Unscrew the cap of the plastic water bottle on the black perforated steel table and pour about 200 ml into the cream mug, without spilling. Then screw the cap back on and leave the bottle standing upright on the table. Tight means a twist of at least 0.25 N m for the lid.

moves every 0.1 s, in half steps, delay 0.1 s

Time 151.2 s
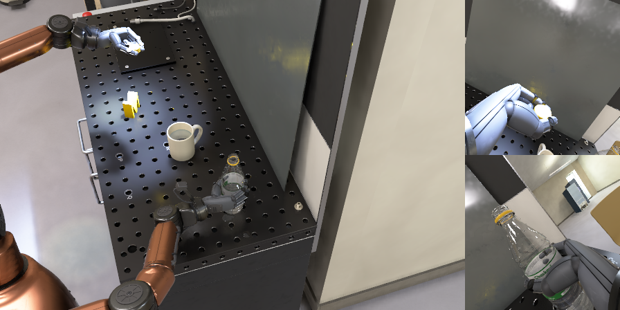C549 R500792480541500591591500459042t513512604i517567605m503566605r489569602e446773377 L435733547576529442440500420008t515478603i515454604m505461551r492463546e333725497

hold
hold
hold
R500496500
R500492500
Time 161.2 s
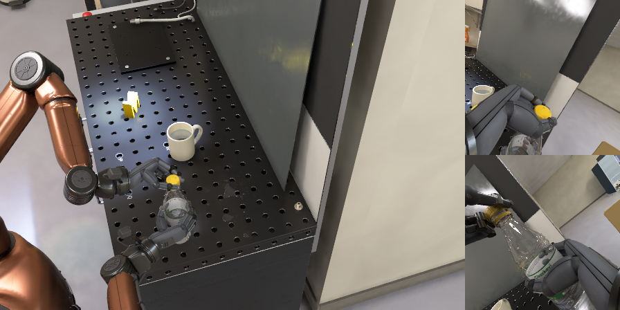C549 R464773445507496600600499493041t513513604i518567605m503564605r489567602e447745334 L468744442591529471470499405008t514478603i514454604m505461551r492463546e384711494

L498504499t500471487i504521489
Lt500469486i504523488
Lt501466483i505526485
Lt502463480i505528482
Li505528483
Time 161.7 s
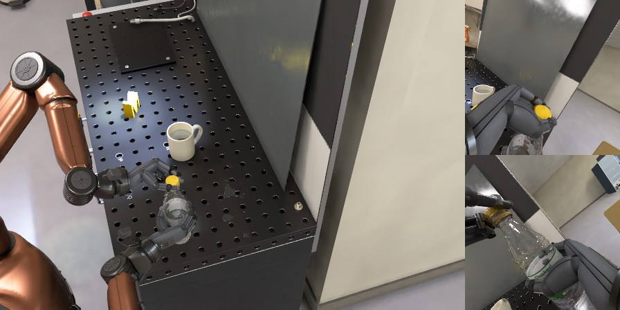C549 R464773445507496600600499493041t512513604i518567605m503564605r489567602e447746334 L468745442591529471470499405007t514478603i515455604m505461551r492463546e385711494

Li505527483
R498496499500494500500 L500502500500510500500
R500496500500486500500 L500502500500524500500
R500496500499478497500 L500502500500540500500
R501496498499470497500 L502502501498552499500
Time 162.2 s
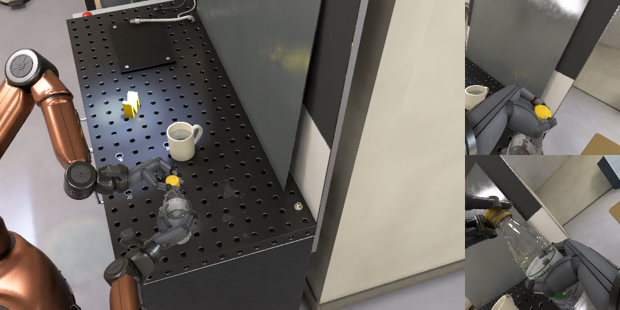C549 R464773445500495600600499500040t512513604i518567605m503564605r489567602e447745332 L468745441587530461459499409007t514478603i514455604m505461550r492463546e381711496

R501496498500466500500 L502500501498562499500e422528552
R499496497500464500500 L503500499499566497500
R499496497498464499500 L502500501499566497500
R502496496499464497500 L502502501500566500500
R502496496501466498500e487558473 L502500501500562500500
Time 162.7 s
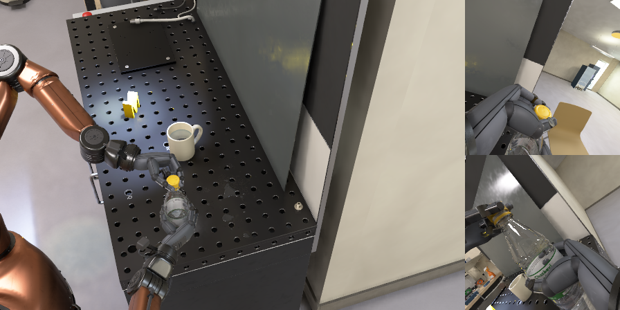C549 R463772445468496595595499532040t512513604i518567605m503564605r489567602e444748324 L468745440552529420416499445007t514478603i514455604m505461550r492463546e364716507

R506498496500470500500e497524497 L502502501498556499500
R505500498498470499500 L502500501499558497500
R503500499499466497500 L502500501501562498500
R500500500500464500500 L502500501500564500500
R499500497500462500500e514452556 L503498499500566500500
